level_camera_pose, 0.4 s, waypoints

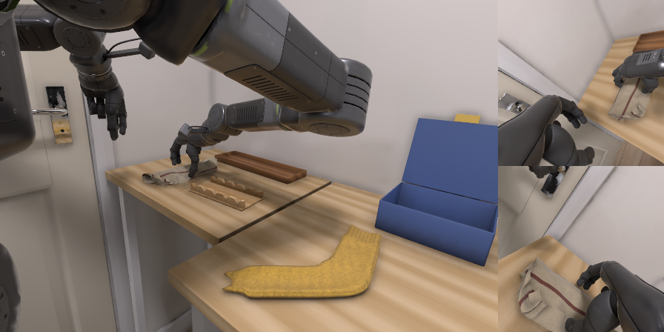R -179 247 756, -23 95 22, -71 -32 63, 55, tips 15 13 124, 23 82 125, 6 84 125, -10 40 66, -22 39 60. L -296 123 619, 0 100 0, 27 0 -96, 38, tips 15 -20 124, 24 -73 125, 6 -74 125, -10 -40 66, -22 -39 59. Base. Camera 273, 1 30 95, 100 -3 0
R455562439477595522429468563055t500500500i500500500m500500500r500500500l500500500 L426531405500600500527500404038t500500500i500500500m500500500r500500500l500500500 B500500500

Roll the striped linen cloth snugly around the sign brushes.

R456562438475594523430466563047t500507499i500495500m500495500r500500499l500500499 Lt500501500i500500501
